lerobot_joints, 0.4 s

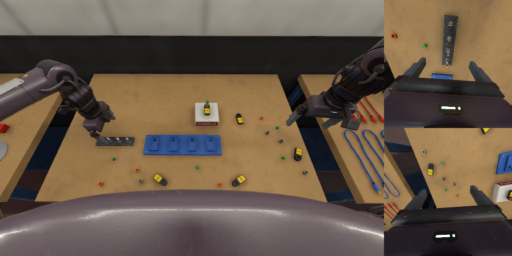R joints -20 119 8 116 -64 15 134, 405 -398 245, 4 -3 -100, 12 99 -3, 110. L joints 68 66 -80 97 -81 -10 29, 451 355 125, 0 0 -100, 100 0 0, 110. Torso joints 865. Base. Head 0 60. Camera 123 0 700, 50 0 -86, 0 -100 0
{"right_j1.pos": -20.4, "right_j2.pos": 118.7, "right_j3.pos": 8.0, "right_j4.pos": 116.2, "right_j5.pos": -64.0, "right_j6.pos": 14.9, "right_j7.pos": 134.3, "right_grip.pos": 100, "left_j1.pos": 68.2, "left_j2.pos": 66.1, "left_j3.pos": -79.9, "left_j4.pos": 96.5, "left_j5.pos": -81.0, "left_j6.pos": -9.8, "left_j7.pos": 28.8, "left_grip.pos": 100, "t1.pos": 865.1, "forward.pos": 0.0, "left.pos": 0.0, "turn_left.pos": 0.0, "pan.pos": 0.0, "tilt.pos": 59.6}

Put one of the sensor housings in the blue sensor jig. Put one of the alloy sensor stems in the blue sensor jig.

{"right_j1.pos": -7.3, "right_j2.pos": 115.3, "right_j3.pos": -5.9, "right_j4.pos": 114.0, "right_j5.pos": -64.6, "right_j6.pos": 13.0, "right_j7.pos": 133.1, "right_grip.pos": 100, "left_j1.pos": 68.1, "left_j2.pos": 66.0, "left_j3.pos": -80.0, "left_j4.pos": 96.4, "left_j5.pos": -80.9, "left_j6.pos": -9.9, "left_j7.pos": 28.8, "left_grip.pos": 100, "t1.pos": 865.6, "forward.pos": -0.2, "left.pos": -0.2, "turn_left.pos": 0.0, "pan.pos": 0.2, "tilt.pos": 59.5}
